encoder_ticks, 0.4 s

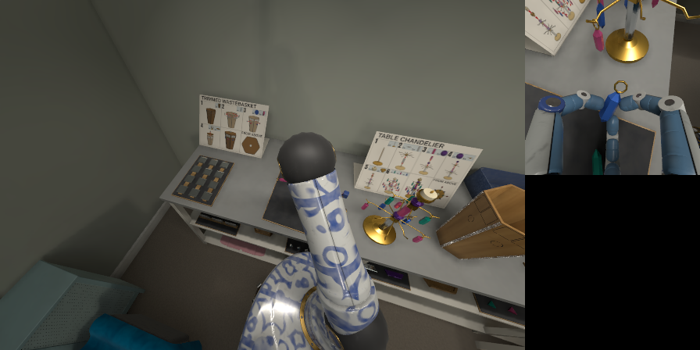R joints -50 41 -27 127 -55 34 -90, 440 -8 915, 25 -66 -71, -93 4 -37, 24, tips 0 -21 133, 16 9 132, -17 10 132. Torso joints 589. Base. Head 20 52. Camera 11 177 1607, 58 21 -79, 34 -94 0
1479,2514,1744,3498,1425,2438,1021,24,0,-21,133,16,9,132,-17,10,132,589,0,0,2048,2275,2640

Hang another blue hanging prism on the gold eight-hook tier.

1375,2676,1636,3602,1147,2462,1093,22,0,-20,132,16,8,132,-15,9,131,590,0,0,2048,2275,2640
